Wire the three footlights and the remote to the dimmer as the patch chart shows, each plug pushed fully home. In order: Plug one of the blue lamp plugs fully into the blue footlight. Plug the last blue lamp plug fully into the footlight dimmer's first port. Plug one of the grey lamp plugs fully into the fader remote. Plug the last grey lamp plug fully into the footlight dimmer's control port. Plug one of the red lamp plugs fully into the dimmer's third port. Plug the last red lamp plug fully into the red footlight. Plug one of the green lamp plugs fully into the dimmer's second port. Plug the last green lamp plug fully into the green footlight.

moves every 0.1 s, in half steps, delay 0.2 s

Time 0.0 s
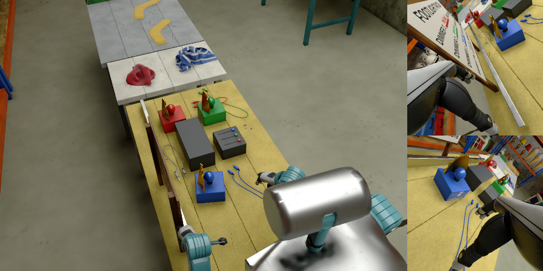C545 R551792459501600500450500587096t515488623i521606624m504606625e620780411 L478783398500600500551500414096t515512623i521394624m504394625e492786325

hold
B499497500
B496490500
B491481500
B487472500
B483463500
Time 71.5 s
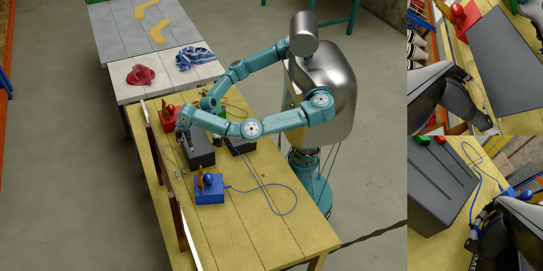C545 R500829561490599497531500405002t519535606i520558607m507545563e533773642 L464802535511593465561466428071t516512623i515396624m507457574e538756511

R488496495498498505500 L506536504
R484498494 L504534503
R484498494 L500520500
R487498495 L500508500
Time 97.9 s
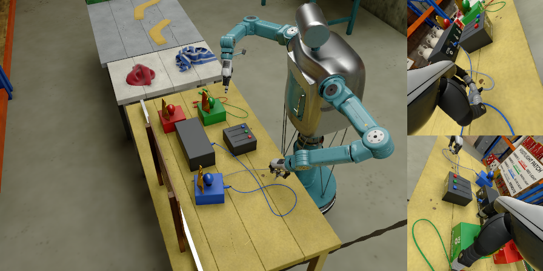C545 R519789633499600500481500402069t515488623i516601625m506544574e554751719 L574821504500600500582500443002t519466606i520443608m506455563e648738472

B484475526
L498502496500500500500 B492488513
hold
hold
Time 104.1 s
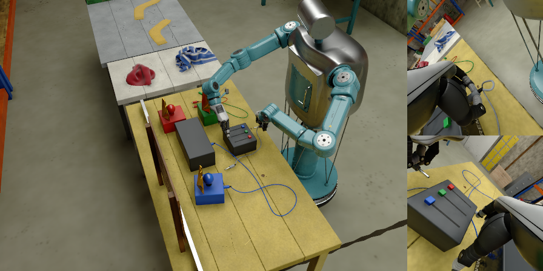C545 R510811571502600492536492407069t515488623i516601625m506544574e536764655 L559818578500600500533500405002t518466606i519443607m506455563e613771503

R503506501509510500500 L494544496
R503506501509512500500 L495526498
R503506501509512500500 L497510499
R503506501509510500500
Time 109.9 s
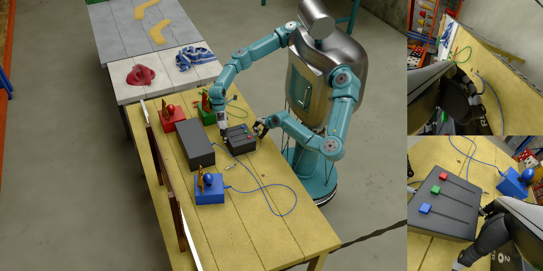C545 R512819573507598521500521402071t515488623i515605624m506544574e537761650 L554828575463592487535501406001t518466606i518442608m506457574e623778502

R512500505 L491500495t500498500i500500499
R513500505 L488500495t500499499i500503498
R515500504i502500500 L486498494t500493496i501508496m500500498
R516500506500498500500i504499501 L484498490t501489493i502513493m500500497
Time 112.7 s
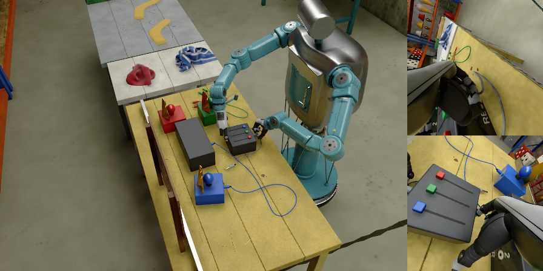C545 R511818573507598521496521402067t515488623i525596627m506544574e537761651 L552829573463592488532500405000t518463606i520448607m507455563e622777502

Ri497507498 L498502501t500504502i499491500m500503507
Ri496506498 L498502501t499507500i498487500m500501509
R498488501i494503498 L499490503t499508501i498487501
R499468503e491478509 L499470503t499508501i499493501m499499505
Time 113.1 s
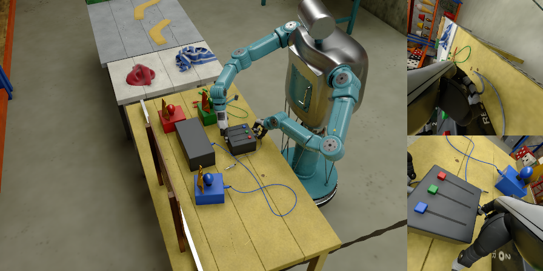C545 R512819573507598521497521402071t515488623i522604625m506544574e537761651 L552829574463592488532500405000t518465606i519444607m507457568e622777502

R500444509498504501500i496500500e483468524 L490450512502498495500t500503500i500498500
R502428521496508500500e479468544 L475438530505496487500i500501500
R503416534494510501500e478466560 L462432550506496481500t500498499
R505410542493514504500 L454434560507496479500t500499500
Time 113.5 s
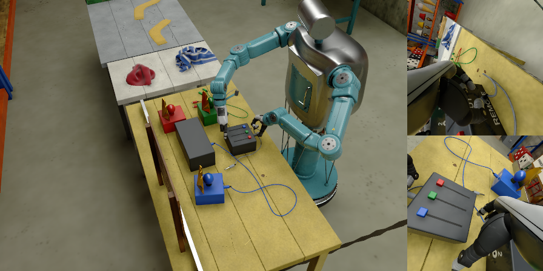C545 R512810575507598520495520402072t515488623i516606623m506544574e535757654 L551821576465593488533501406013t517473607i518434608m506456574e619776502

R507412550493516504500 L448438563509494478500
R507414559492516502500 L444440563508494476500
R508424572492516502500 L451446555507496479500
R509440582493518504500 L463456543506496486500
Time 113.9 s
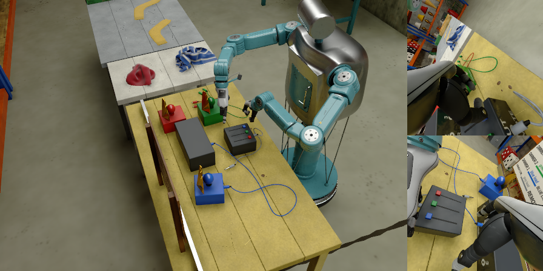C545 R513791584506599513484514402072t515488623i515606624m506544574e530750668 L541807589481598493537500407011t517472606i517434608m506456574e601771511

R512458592493516504500e506484604 L477472527505496491500
R515474599495514503500e516488610 L489486510
R514486602495514503500 L496496502
R512492603495514503500
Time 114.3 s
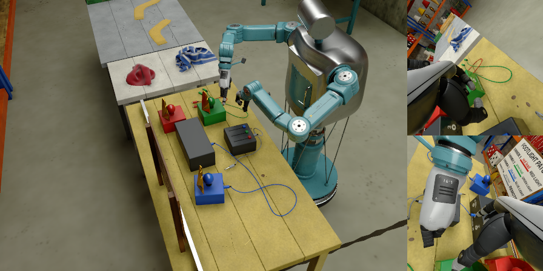C545 R516779602504600507472507404072t515488623i515605624m506544574e530746689 L534799597492600496539500408011t517472607i517434608m506456574e589767521

R511498604495512503500
R511500604496512502500
R509502591496510502500
R507502570498508501500
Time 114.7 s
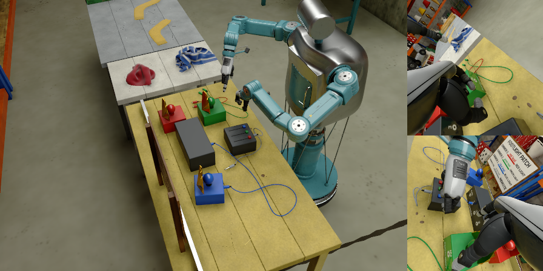C545 R518778622501600502464502407072t515488623i515605624m506544574e538746713 L534799597492600497540500408011t517472607i517434608m506456574e589767521

R503502543500506500500
R500500518
hold
hold
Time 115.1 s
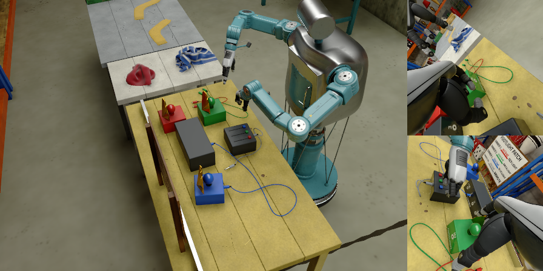C545 R520778638500600500457500410072t515488623i515605624m506544574e548745727 L534799597492600497539500408011t517472607i517434608m506456574e589767521

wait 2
B501501500
B505506502
B513514507
B522524512
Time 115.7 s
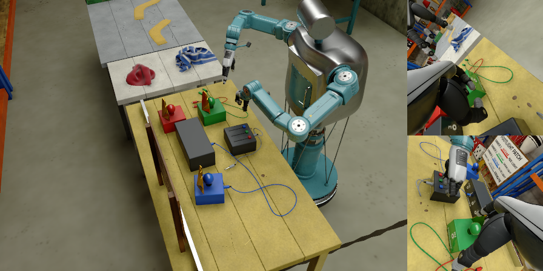C545 R519778638500600500457500410072t515488623i515605624m506544574e548745727 L534799597492600496540500408011t517472607i517434608m506456574e589767521

B530533515
B535540518
B538543520
B539544521
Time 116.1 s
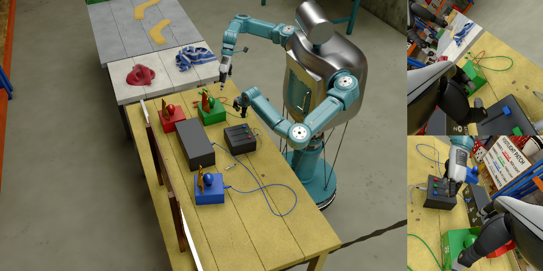C545 R514778621500600500460500408072t515488623i515605624m506544574e540745712 L530799581492600496542500409011t517472607i517434608m506456574e587767507

B538543521
B535540519
B530534516
B524526512
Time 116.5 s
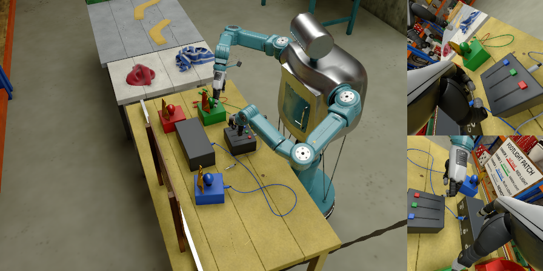C545 R505778588500600500466500406072t515488623i515605624m506544574e525745681 L524799549492600496548500412011t517472607i517434608m506456574e586767479

B515517508
B506507503
hold
hold
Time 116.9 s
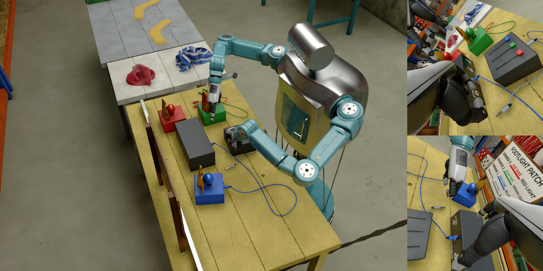C545 R501778567500600501470501405072t515488623i515605624m506544574e517745661 L521799529492600496552500414011t517472607i517434608m506456574e585767462

hold
hold
hold
hold
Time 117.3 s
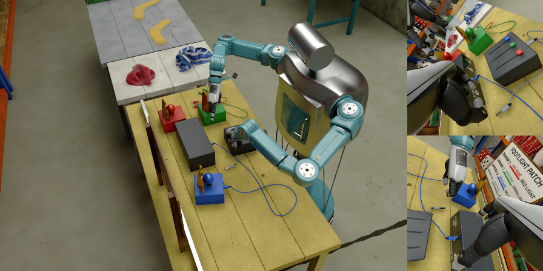C545 R501778568500600500470500405072t515488623i515605624m506544574e517745661 L521799530492600495552500414011t517472607i517434608m506456574e585767462

L500518500t500502500i500498500
L500540500
L498562501
L497574504
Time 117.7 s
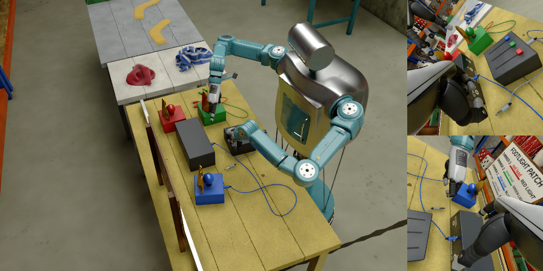C545 R501778568500600500470500405072t515488623i515605624m506544574e517745661 L521800529492600495552500414011t517472607i517434608m506456574e586767462

L499580503
L501576502500498500500
L501562502
L500544500
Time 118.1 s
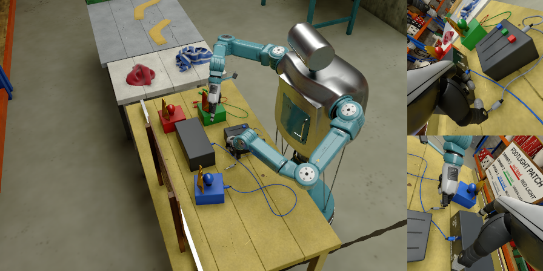C545 R501778568500600500470500405072t515488623i515605624m506544574e517745661 L521813530493600496552500414014t517473607i517433608m506456574e588775464

L500524500
hold
hold
hold
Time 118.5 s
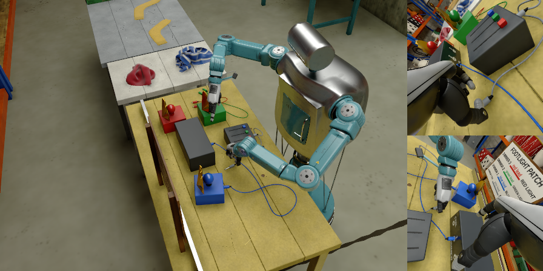C545 R501778568500600500470500405072t515488623i515605624m506544574e517745661 L521825530493600495552500415014t517473607i517432608m506456574e590779465

L498520496
L496540495500502500500
L496546497
L496538500
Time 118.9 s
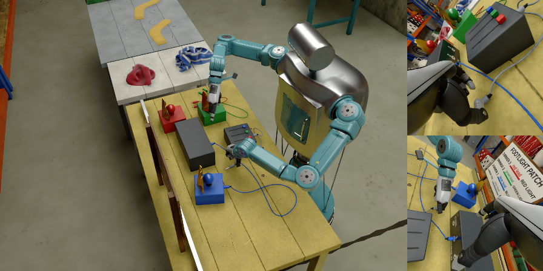C545 R501778568500600500470500405072t515488623i515605624m506544574e517745661 L521828529493600495552500415014t517473607i517432608m506456574e590780465

L498532501
L501526502
hold
L500504500
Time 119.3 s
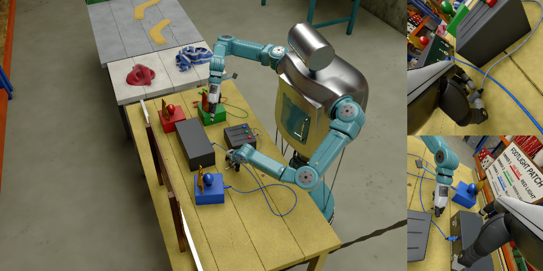C545 R501778568500600500470500405072t515488623i515605624m506544574e517745661 L520836529493600495552500414014t517473607i517432608m506456574e591783468

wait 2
Lt500495500i500505501
hold
Li500505500
Li500505500
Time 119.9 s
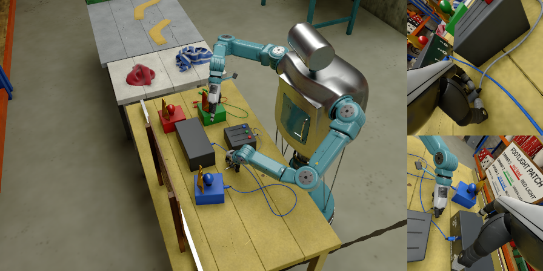C545 R501778568500600500470500405072t515488623i515605624m506544574e517745661 L520837530492600496552500414011t517472607i518434608m506456574e591784468

Lt500499500i500505500
Lt500499500
Lt500498500i500505500
Lt500497500i500505500
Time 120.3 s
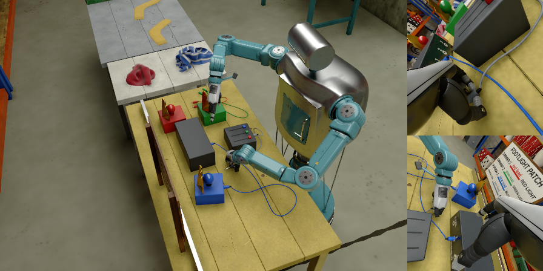C545 R501778568500600500470500405072t515488623i515605624m506544574e517745661 L520837530492600496552500414005t517468607i518440608m506456574e591784468

Lt500500499i500501500
Lt501498498i501502499m500500499
Lt501496497i501504497m501500497
Lt501495497
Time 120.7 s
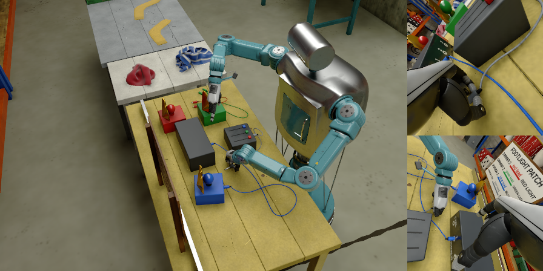C545 R501778568500600500470500405072t515488623i515605624m506544574e517745661 L520837530492600496552500414003t517467607i518442608m506456574e591784468

Lt501495498i501506498m500500497
L502498499m500500497
L502488499m500500497
L500476500m500500497
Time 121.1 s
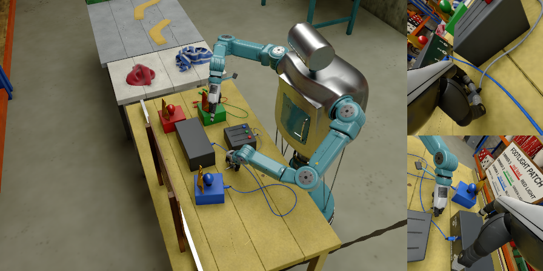C545 R501778568500600500470500405072t515488623i515605624m506544574e517745661 L520837530493600496552500414002t518466605i519442607m507456571e591784468

L498462501
L498454501t500495498m500500497
L500450500e489474487
L500462500
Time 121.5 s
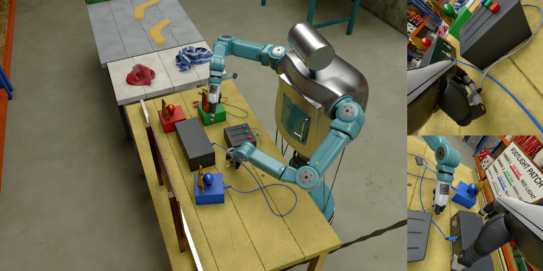C545 R501778568500600500470500405072t515488623i515605624m506544574e517745661 L520831529492600495552500414002t518466606i519442608m506456568e591782467

L500482500m500500497
hold
hold
hold
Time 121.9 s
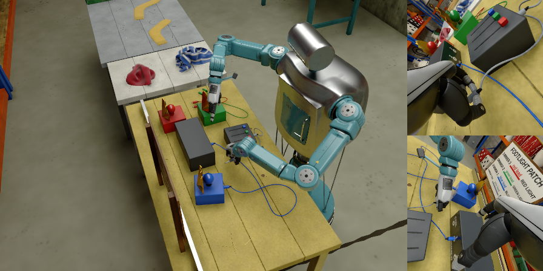C545 R501778568500600500470500405072t515488623i515605624m506544574e517745661 L520825530492600495552500414002t518466606i519442608m506456565e589779465

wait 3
L499500503
hold
L500500500
hold
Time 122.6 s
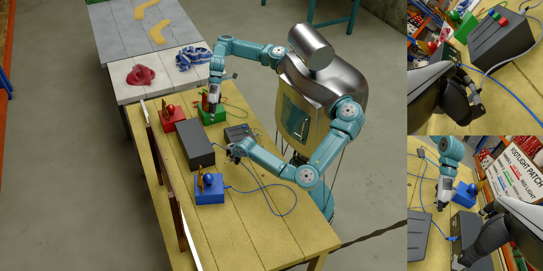C545 R501778568500600500470500405072t515488623i515605624m506544574e517745661 L520825530493600496552500414002t518466606i519442608m506456563e589779465

R493504495503496501500 L498500501500504500500t501493497i501507496m500499500
R482510486507490501500 L497500504500510500500i501508495
R469518477510482502500 L494500505500512500500t501491496i501509495
R460522468512476503500 L494500505500514500500
R453526463515472504500 L495500507500514500500
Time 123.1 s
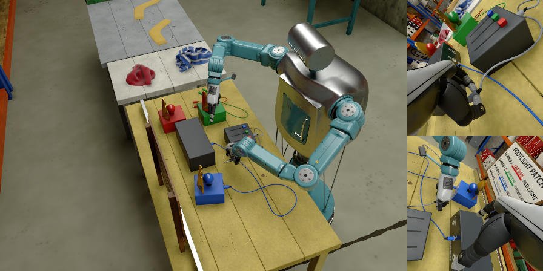C545 R500778567499600502472502404072t515488623i515605624m506544574e515746658 L520825530492600496550500413002t518466606i519442608m506456563e589778466

R450528462518470505500 L495500507500514500500
R450530462516470506500 L493500508500514500500
R451528464514470506500 L493500508500514500500
R451528464515470508500 L495500507500514500500
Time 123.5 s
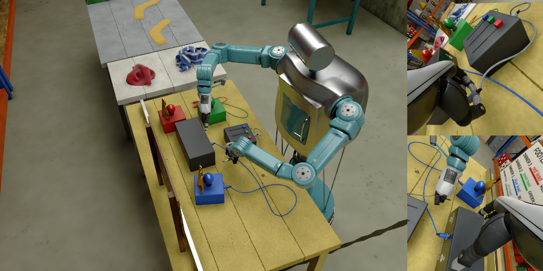C545 R489784559496599513493513401072t515488623i515605624m506544574e509748644 L519825531492600496539500408002t518466606i518443607m506455563e586778468

R450528462514470511500 L495500507500514500500
R452528461514472511500 L495500507501514502500
R453526463512472510500 L494500505500512500500
R460524468512474510500 L495500507500512500500
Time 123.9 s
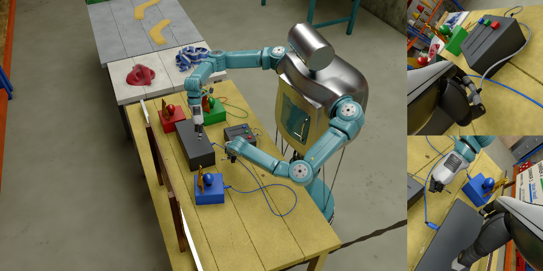C545 R478790552487597522515524404072t515488623i515605624m506544574e505749628 L517825533492600497529500404002t518466606i518443607m506455563e584777470

R468518476509480509500 L495500507500514500500
R479510484505488506500 L495500507500514500500
L495498507500514500500
L496498506500510500500
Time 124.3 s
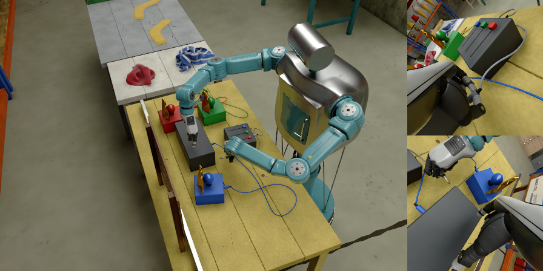C545 R469795545477593527530533411072t515488623i515605624m506544574e505749613 L516825534491600498520500402002t518466606i518443607m506455563e581777473

R500500500 L497500504
hold
hold
hold
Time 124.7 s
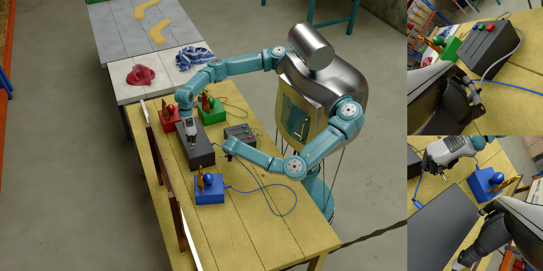C545 R468796544475593527531535412072t515488623i515605624m506544574e505749611 L515825536491600499512500401002t518466606i518443607m506455563e579776475

R496506500500508500500e500494500 L496500515500492500500
R488514499500518500500 L491500531499484498500
R483518497500528500500 L488502544499478498500
R481524494500534500500 L485504547500474500500
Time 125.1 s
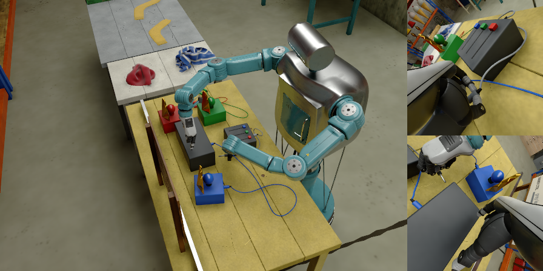C545 R467797544476593529528535410072t515488623i515605624m506544574e505748611 L515825538491600499516500401002t518466606i518443607m506455563e579776476

R481528494498534501500 L482512536500478500500
R482534495498530501500 L483520524500486500500
R488540497500518500500 L488516512
R495542498500508500500 L495506504500498500500
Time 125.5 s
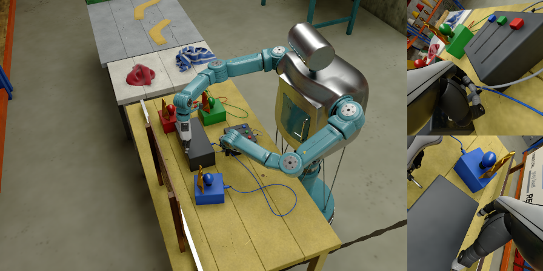C545 R463802543483593533506534406072t515488623i515605624m506544574e505750609 L511827546493600497532499405002t516466606i518443607m506455563e577777481

R497526499
R500510500
hold
hold
